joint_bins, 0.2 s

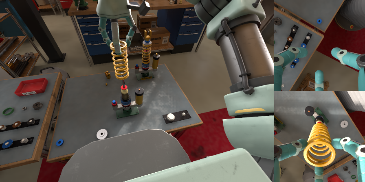R joints 113 15 -78 83 -123 140 90, 473 -40 1169, 0 0 -100, -34 94 0, 53, tips 0 -33 146, 30 17 146, -31 17 146. L joints 145 71 -113 118 -113 137 -124, 334 379 1130, 0 0 -100, -49 -87 0, 52, tips 0 34 147, 29 -17 147, -29 -17 146. Torso joints 331. Base. Head -13 50. Camera 100 -15 1365, 62 -15 -77, -23 -97 0

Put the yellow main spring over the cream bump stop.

114 132 130 142 124 120 140 68 128 128 128 128 128 128 128 128 128 128 128 128 128 128 128 128 92 128 128 128 128 128 128 128 128 128 128 128 128 128 128 128
